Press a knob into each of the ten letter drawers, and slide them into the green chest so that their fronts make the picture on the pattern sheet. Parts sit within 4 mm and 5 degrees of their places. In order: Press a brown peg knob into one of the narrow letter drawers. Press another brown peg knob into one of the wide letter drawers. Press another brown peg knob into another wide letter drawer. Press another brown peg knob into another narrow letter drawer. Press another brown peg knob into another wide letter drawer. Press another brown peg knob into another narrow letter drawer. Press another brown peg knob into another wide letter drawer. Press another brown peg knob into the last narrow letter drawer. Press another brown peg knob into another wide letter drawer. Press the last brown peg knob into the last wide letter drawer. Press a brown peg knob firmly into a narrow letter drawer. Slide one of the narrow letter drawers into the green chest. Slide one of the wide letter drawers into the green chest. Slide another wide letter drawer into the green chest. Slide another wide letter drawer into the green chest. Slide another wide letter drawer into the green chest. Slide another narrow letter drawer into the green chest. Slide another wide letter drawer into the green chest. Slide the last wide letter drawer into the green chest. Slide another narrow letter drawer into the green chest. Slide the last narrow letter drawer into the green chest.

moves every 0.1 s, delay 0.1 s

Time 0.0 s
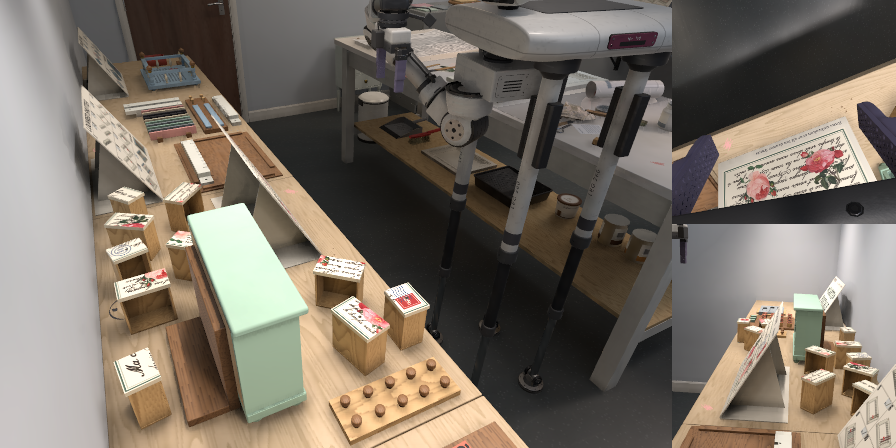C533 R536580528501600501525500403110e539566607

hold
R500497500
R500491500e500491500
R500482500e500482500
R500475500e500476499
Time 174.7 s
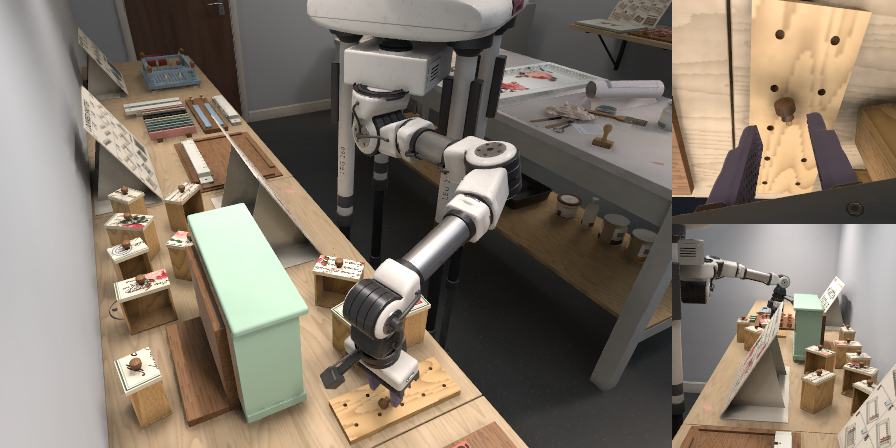C533 R523665372514598513430500572036e572590431

R500503501
hold
hold
R498504499
R497508499
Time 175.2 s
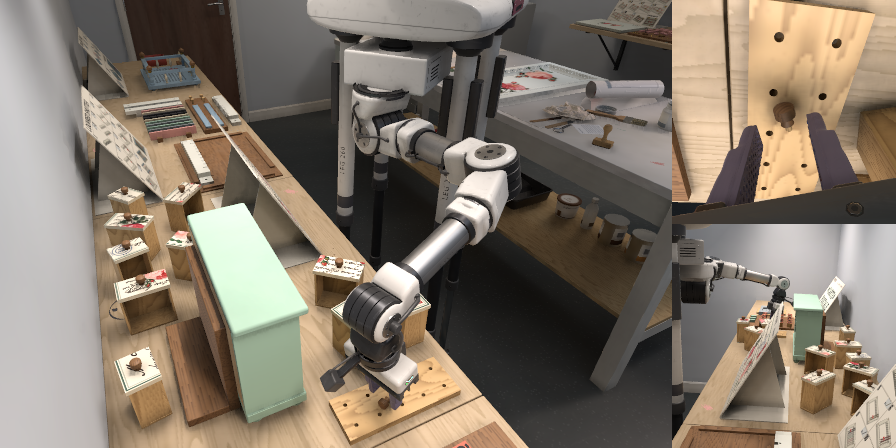C533 R523666373514598513430500572036e572591431

R497511500
R498510501
R499508501
R500506500
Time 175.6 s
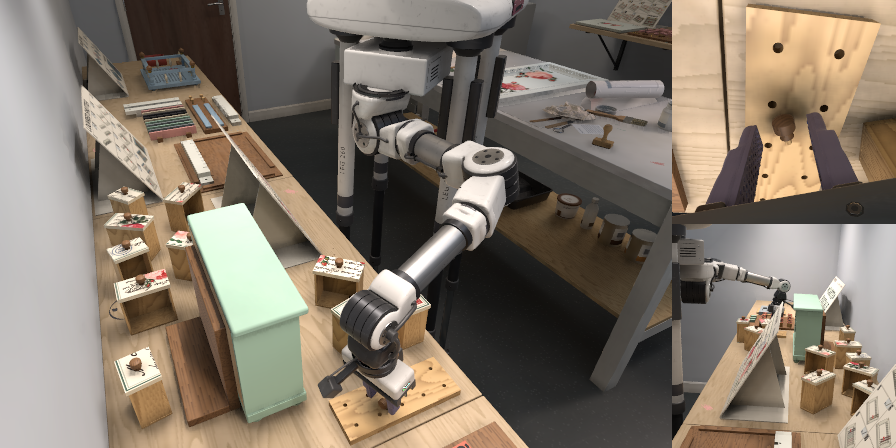C533 R522670372514598513430500572036e571593431

R500505500
R499503500
hold
hold
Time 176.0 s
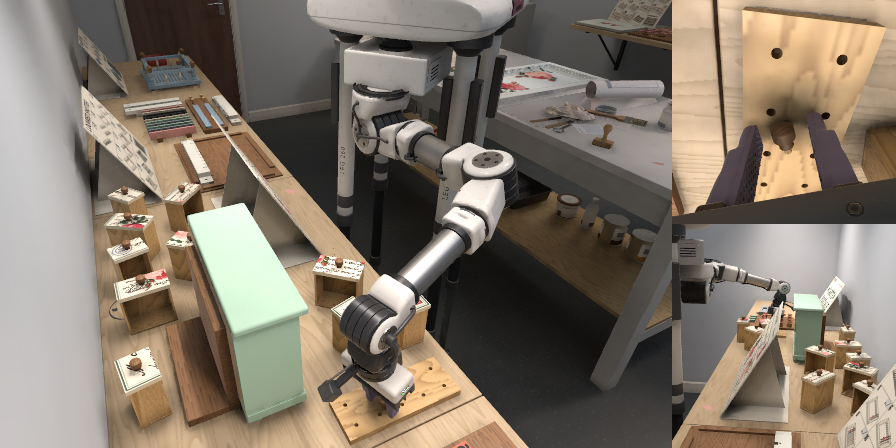C533 R522672373514598513430500572036e571594430

hold
R501501500500500500496
R502502500500500500464
hold
hold
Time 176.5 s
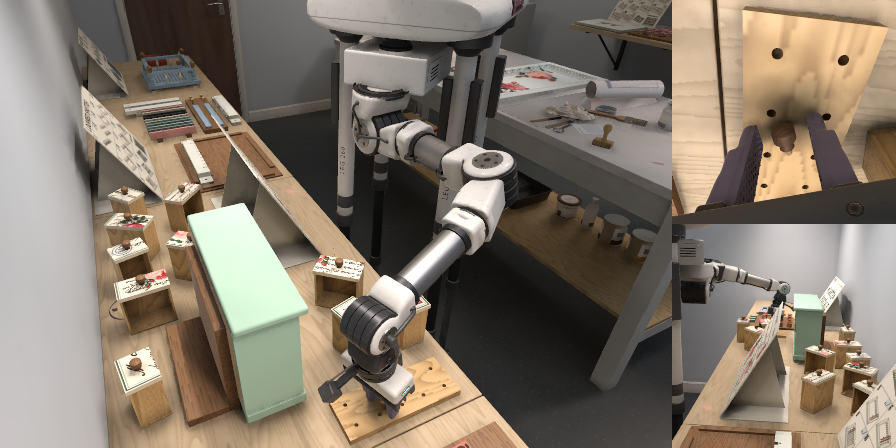C533 R522672372514598513430500572036e571594430

hold
hold
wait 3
R500497500
R501494500
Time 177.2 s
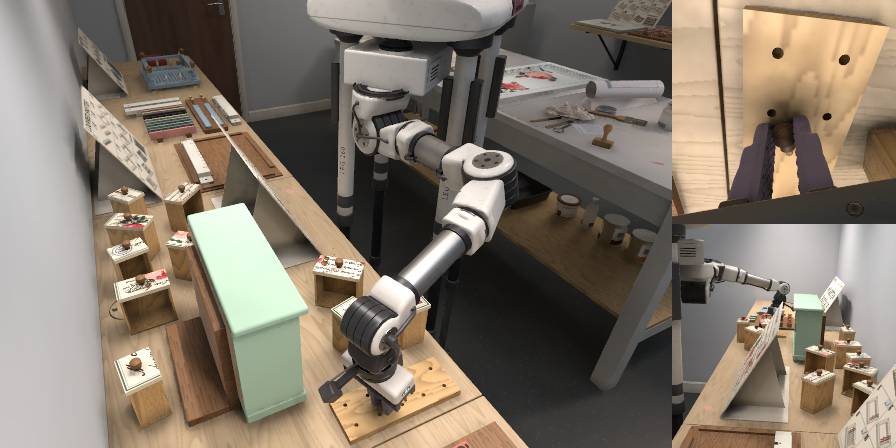C533 R522672372514598513430500572016e571594430

R501488500
R501484500
R500477500
R500472499500500501500
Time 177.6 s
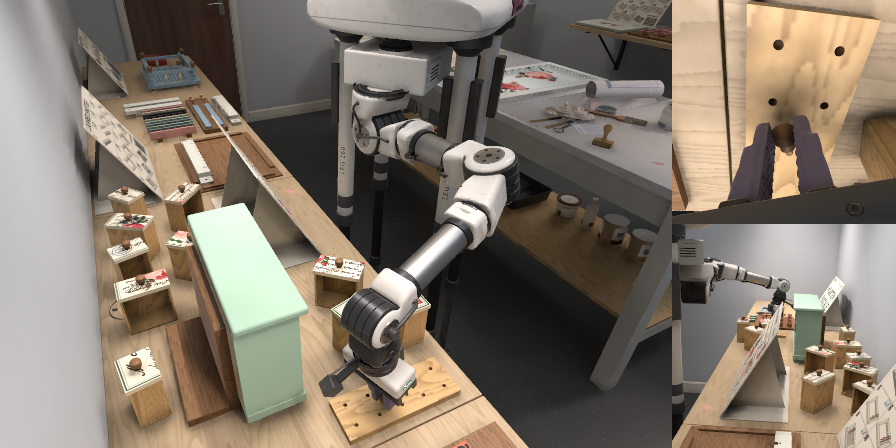C533 R522668372514598513430501572016e572592431

R500471499499503505500
R500475501499506510500
R499479502499509514500
R497484503499510516500
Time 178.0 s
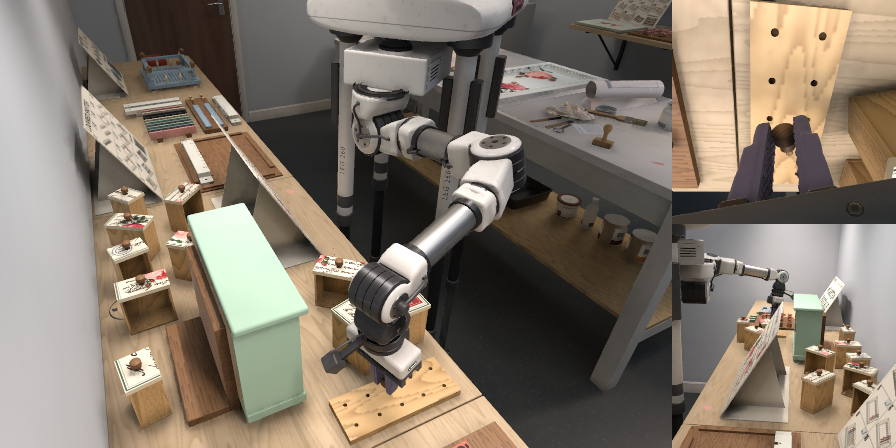C533 R522658372510599512432498574016e575587434

R497486504498510516500
R497486505498509516500
R498486505498509516500
R497486504498510516500
